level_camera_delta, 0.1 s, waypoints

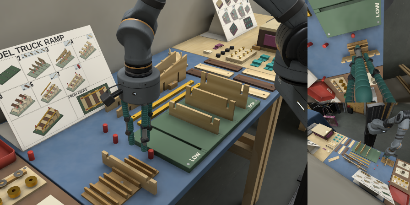R -33 494 655, 1 100 1, 99 -1 -16, 34. Base. Camera 572, 0 50 87, 100 0 0

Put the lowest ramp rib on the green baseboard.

R473504467500500500500 B500500500
